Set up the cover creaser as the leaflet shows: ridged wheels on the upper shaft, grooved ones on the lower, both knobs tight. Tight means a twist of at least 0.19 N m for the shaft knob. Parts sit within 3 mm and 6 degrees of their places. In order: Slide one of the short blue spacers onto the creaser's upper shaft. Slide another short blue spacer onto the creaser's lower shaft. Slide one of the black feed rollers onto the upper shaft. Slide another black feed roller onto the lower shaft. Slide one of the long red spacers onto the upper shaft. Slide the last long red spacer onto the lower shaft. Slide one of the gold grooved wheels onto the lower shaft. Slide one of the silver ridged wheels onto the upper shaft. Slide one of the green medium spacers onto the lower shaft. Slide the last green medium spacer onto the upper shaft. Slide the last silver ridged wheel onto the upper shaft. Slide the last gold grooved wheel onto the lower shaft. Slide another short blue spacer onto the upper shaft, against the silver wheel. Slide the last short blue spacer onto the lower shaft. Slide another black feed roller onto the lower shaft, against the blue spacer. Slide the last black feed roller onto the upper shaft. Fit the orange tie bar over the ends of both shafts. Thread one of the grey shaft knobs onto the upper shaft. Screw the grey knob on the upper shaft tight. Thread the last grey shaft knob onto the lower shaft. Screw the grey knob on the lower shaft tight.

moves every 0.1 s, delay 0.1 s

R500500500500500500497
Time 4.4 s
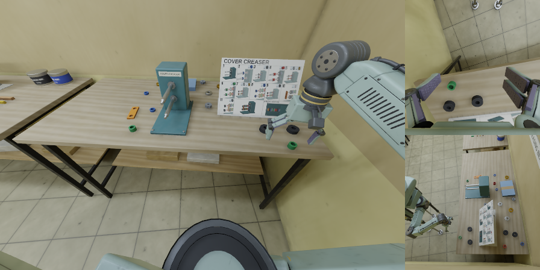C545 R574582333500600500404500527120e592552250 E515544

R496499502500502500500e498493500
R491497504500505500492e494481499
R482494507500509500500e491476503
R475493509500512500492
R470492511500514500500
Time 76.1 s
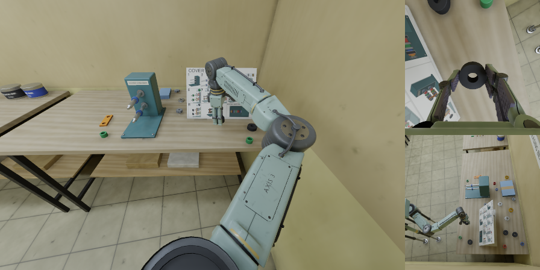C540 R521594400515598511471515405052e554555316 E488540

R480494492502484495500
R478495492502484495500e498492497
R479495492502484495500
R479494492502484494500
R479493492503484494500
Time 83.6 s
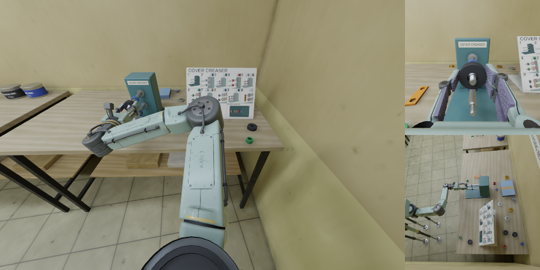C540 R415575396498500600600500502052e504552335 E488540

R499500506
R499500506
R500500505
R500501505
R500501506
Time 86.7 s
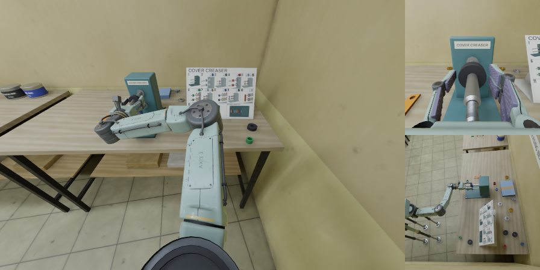C540 R415575410498500600600500502074e503555336 E488540

hold
hold
R500500492
R501500483e501494498
R500500472
R501500466
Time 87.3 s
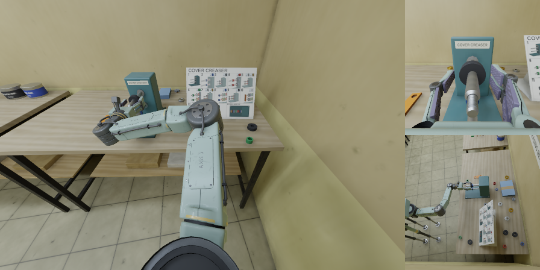C540 R415575404498499600600500502074e504553335 E488540

R500501461
R501499461
R500499461
R500499463e494494498
R499499472
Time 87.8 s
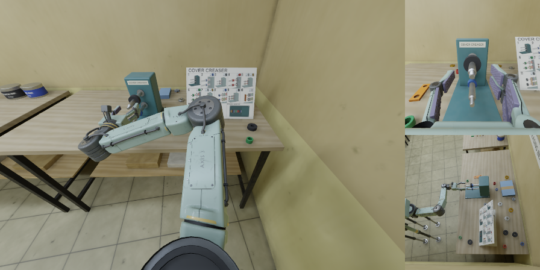C540 R416575384497500600600500503074e504550335 E488540

R500499480
R500500490
hold
hold
hold
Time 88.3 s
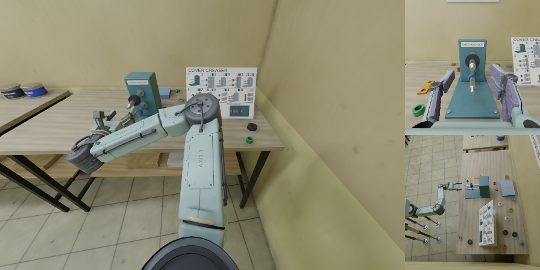C540 R416575379498500600600500502074e502550334 E488540

R509501500498502501500
R520501499496503503500
R535501497493505505500
R544501496490507507500
R548502496489508507500
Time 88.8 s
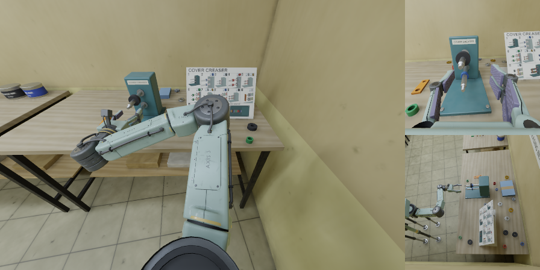C540 R428575378504509600600507496074e512551334 E488540

R548503497489508508500
R545503499489509508500e537506492
R542503501489509508500
R537504502489510508500e526504492
R533505503489510509500e522496490
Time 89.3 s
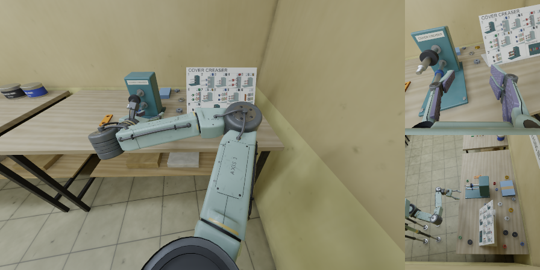C540 R452577378517532593595519476074e530554329 E488540

R532505504489510509500
R531505505490510509500e520495488
R532507506489510509500e521492486
R530505505489510509500
R530505504489510509500e520501489
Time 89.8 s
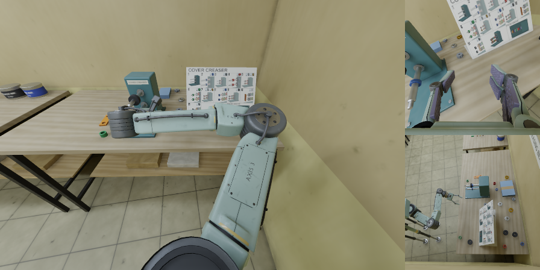C540 R466580380525550583587527458074e541552324 E488540

R530506504489510509500e519495486
R531505504489510509500
R530505504489509509500e518505489
R530506504489509508500e517504489
R531505504489510509500e517494484
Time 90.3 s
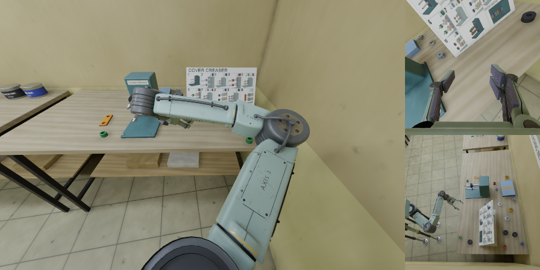C540 R483583382528571565572529437074e551553317 E488540

R531505504489510509500
R530504504489509509500e514503489
R530505504489509509500
R532505504489510509500e512500488
R534506505489510508500e512495486
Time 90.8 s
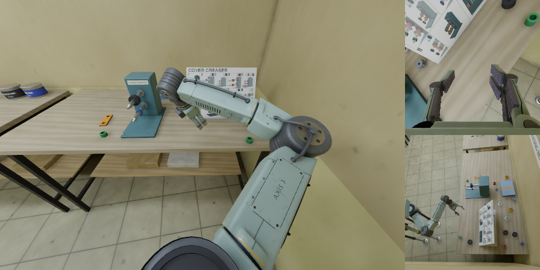C540 R498585384525585547556526422074e558553311 E488540

R535506506489509508500
R539508507490509508500e512506490
R540511508492509507500
R542511509493508506500
R543510510493508506500
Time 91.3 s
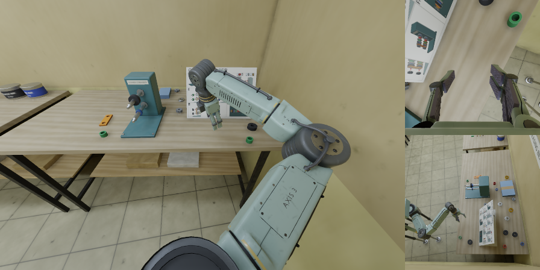C540 R520590388518595527539518410074e564556306 E488540

R546510511493508506500e508509494
R547511512494508506504
R548511512494508506500
R546512511493508506500e500507502
R546513512493508506497
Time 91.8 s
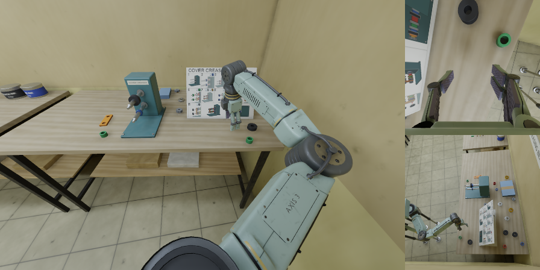C540 R541595394510599514525511404078e567561305 E488540

R546512512493508505500
R548512512493508505500
R544510511494508505500e487501514
R535508508496506504500
R521504506498504502500
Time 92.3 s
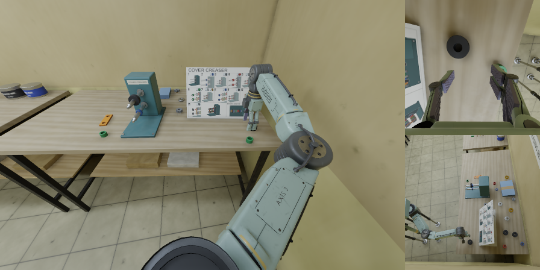C540 R565601399500600501511501401075e561563311 E488540

R509502504
hold
hold
hold
hold
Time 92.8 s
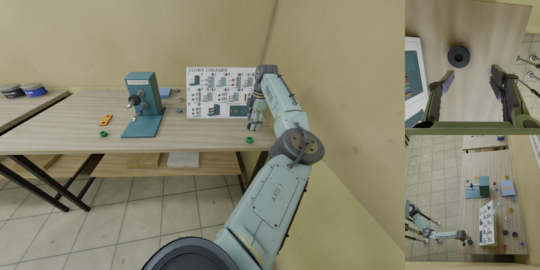C540 R566601400500600500510500400075e560563313 E488540

B505494500
B512486500
B518478500
B518478500
B512485501
hold
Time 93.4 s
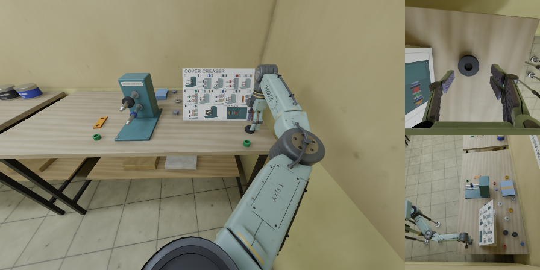C540 R566602400500600500510500400075e560563313 E488540

hold
hold
hold
hold
hold
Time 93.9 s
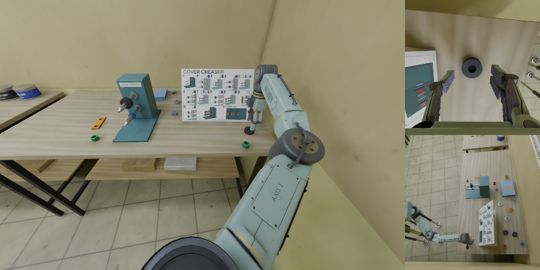C540 R566601400501600501510501400075e560563313 E488540

hold
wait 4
R500504500
R500508501
R499513501
R499517501499500501500
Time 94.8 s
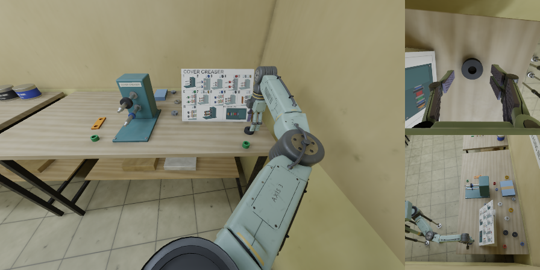C540 R566605401501600500510500400075e560565313 E488540

R499519500
R500519500
R500514500
R500509500
hold
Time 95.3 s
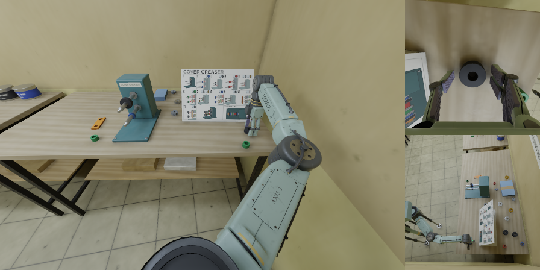C540 R566612401500600500510500400075e561569312 E488540

hold
R501500500
hold
R500500500500500500467
hold
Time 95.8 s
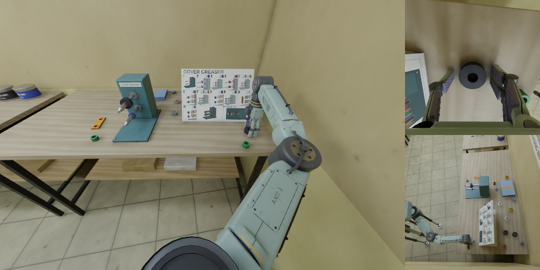C540 R566613401500600500510500400070e561570312 E488540

hold
hold
hold
hold
hold
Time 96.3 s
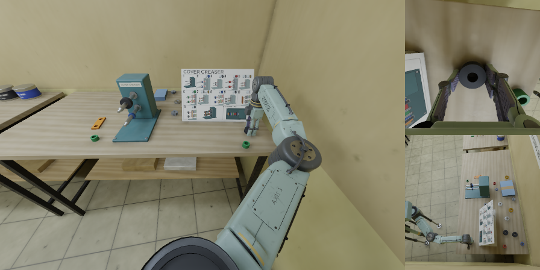C540 R566612401500600500510500400052e561570312 E488540

hold
hold
hold
R500490500
R499479500
R495467499501500499500e496481500
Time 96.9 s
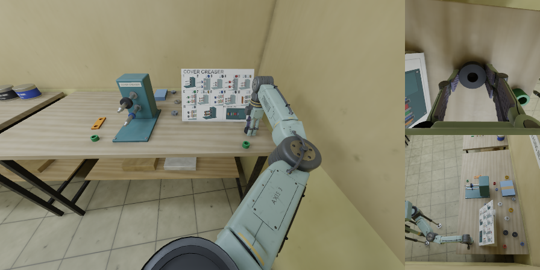C540 R566610400500600500510500400052e561568313 E488540

R489465496501499498500
R477471492503496497500
R465481489505494496500
R456489486506493495500e515496483
R453492486506493495500
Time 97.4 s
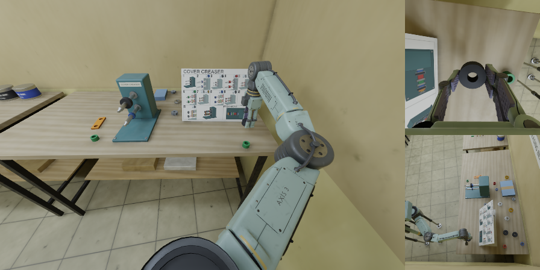C540 R552596396506600507517506402052e565562307 E488540

R452493487506493495500e506484488
R453493487506492495500e503481490
R455492486505493495500
R454493486505493496500e498491498
R452493486506493495500
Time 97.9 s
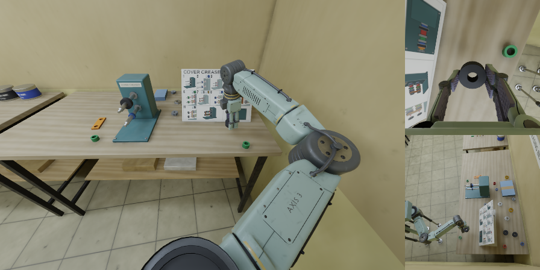C540 R529592389514597519530514406052e566555303 E488540

R453493485506492495500
R453494486506492495500e491489506
R454495487506492495500
R457495487506493494500
R459496487507492494500
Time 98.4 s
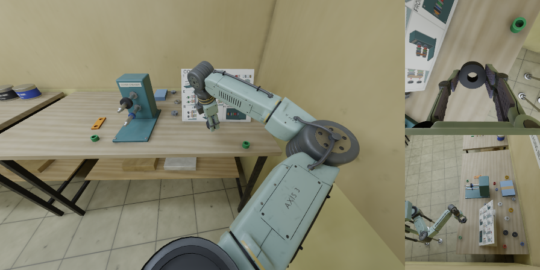C540 R507590383520593531543520412052e561550306 E488540

R463498489508492493500
R465499491510491492500
R466500492511490492500
R468500493511490491500
R469501493511490491500
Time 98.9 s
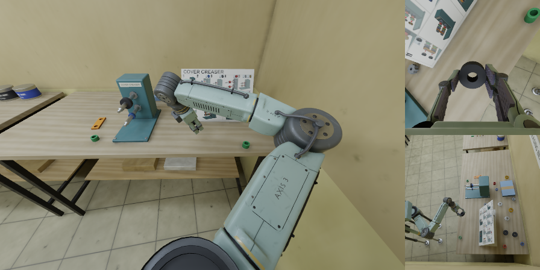C540 R489589378526583550559527424052e554546311 E488540

R469501494510490491500
R469501494511490492500
R469502495511491492500
R470501495511490491500
R470501494510490491500e476497514
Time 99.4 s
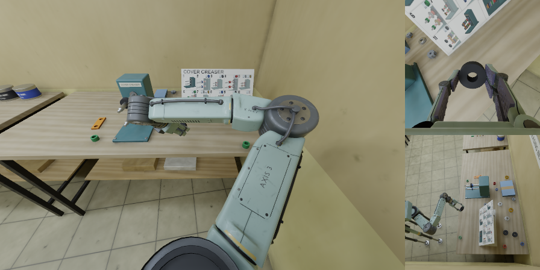C540 R473590375528567569575530441052e543541317 E488540

R470501494511490491500
R470501494511491491500
R470501495511491491500e472505516
R469501494511490491500e473511518
R469502494511490491500
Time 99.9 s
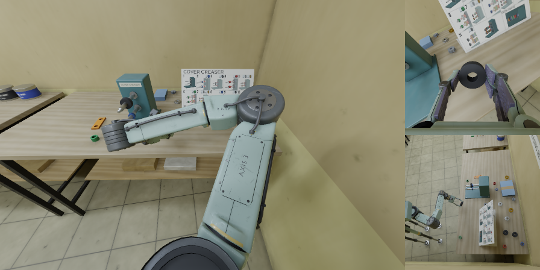C540 R457590372524548585588526460052e529542325 E488540

R469501493511490491500
R468502493511490491500
R466502495511490491500
R464503497510491492500
R460503498511491492500
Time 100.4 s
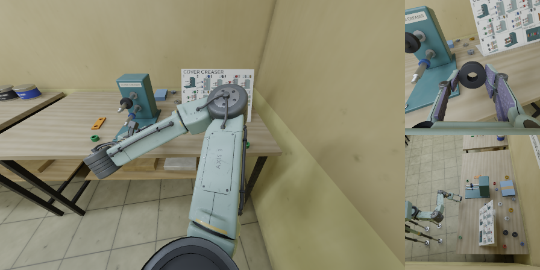C540 R441591369514527595597516481052e511541330 E488540

R457502499511491492500e455500504
R456502501511492492500
R453502503510492493500
R453503504510492493500
R462502504508494495500
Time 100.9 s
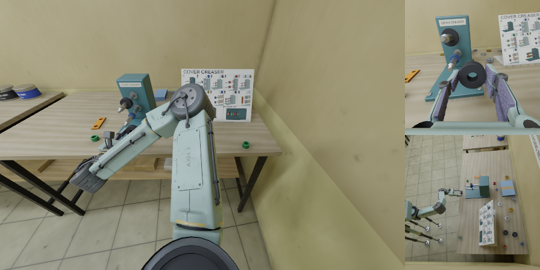C540 R418593369503507600600505497052e489543332 E488540

R476501502505496497500
R489501501
R497501501500499499500
hold
hold
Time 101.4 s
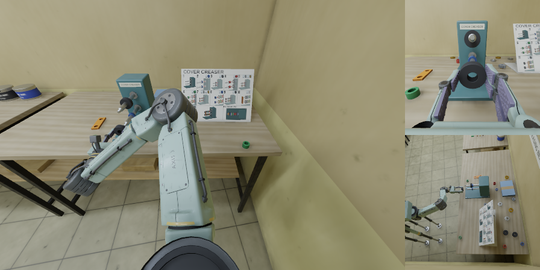C540 R409593370498500600600500502052e484545331 E488540

hold
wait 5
R500500502
R500500504501500500500
R500501506
R500501506
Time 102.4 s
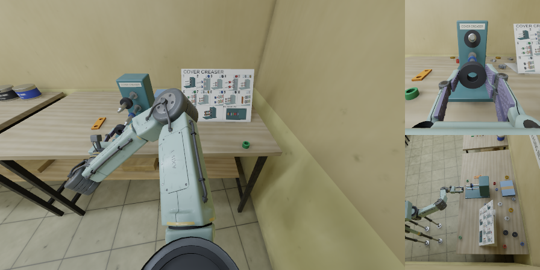C540 R409593372498500600600500502052e484545332 E488540

R500500506
R500500506e503504502
R500500506
R500501506e504506503
R500500505
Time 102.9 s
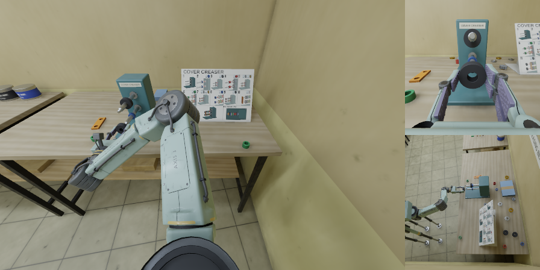C540 R409594375498500600600500502052e485547332 E488540

R500500506e504506502
R500500506
R500500506
R500499506
R501500506
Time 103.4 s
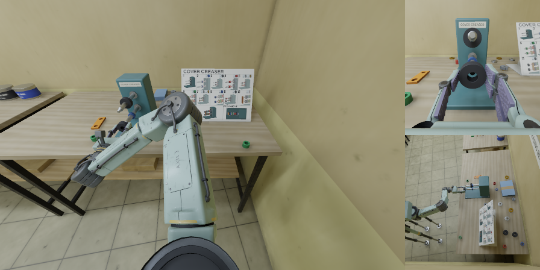C540 R409593378498500600600501502052e487548333 E488540

R501500506
R500500507
R500500507
R500500506
R500500506
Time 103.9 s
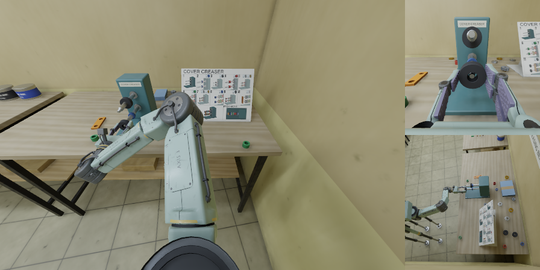C540 R409593381498500600600500502052e487548333 E488540

R500500506
R500500506
R500500506
R500500507
R500500506
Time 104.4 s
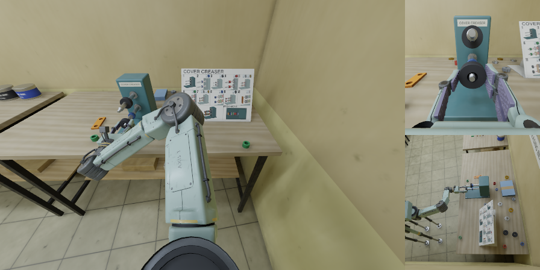C540 R409593385498500600600500502052e488549334 E488540

R500500506e503506503
R500500506
R500500506e504507503
R500500506
R500500506e503506502
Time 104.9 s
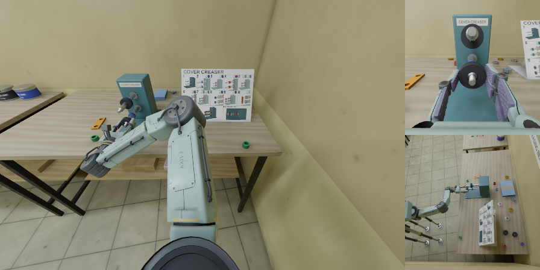C540 R409594388498500600600500502052e489552335 E488540

R500500506
R500500506
R500500506
R500500506
R500499506
